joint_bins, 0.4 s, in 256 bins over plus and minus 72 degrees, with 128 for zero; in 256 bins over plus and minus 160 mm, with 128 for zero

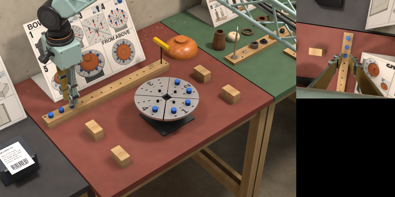R joints -40 57 72 0 51 121, 763 626 79, 0 0 -100, 99 17 0, 29. Torso joints 155. Camera -531 977 1192, 67 -34 -65, -47 -88 -3

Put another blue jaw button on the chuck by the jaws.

128 129 128 128 127 128 42 128
